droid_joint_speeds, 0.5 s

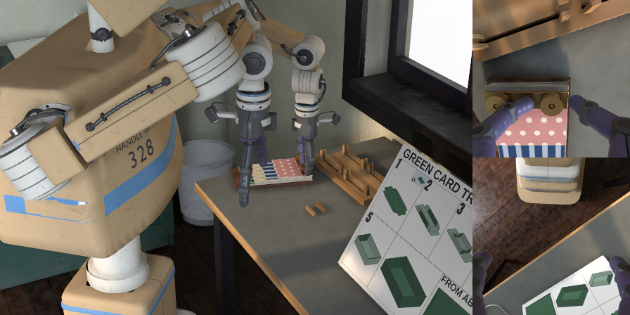R joints 122 -13 -89 90 -84 30 105, 283 22 313, 0 0 -100, 0 100 0, 126, tips 0 -74 146, 0 74 147. L joints 67 80 -90 83 -65 -2 -153, 280 581 49, 0 0 -100, 41 -91 0, 38, tips 0 27 146, 0 -27 147. Torso joints 519. Base. Camera 587 -1194 1015, -24 85 -46, 97 26 -2

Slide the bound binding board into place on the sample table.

[0.00, 0.00, 0.00, 0.00, 0.00, 0.00, 0.00, 0.00, 0.000, 0.000, 0.000, 0.000, 0.000, 0.000, 0.07, 0.08, 0.07, -0.04, -0.14, 0.04, 0.14, 0.71, 0.000, 0.000, 0.000, 0.000, 0.002, 0.000, 0.000, 0.000, 0.000, 0.000]
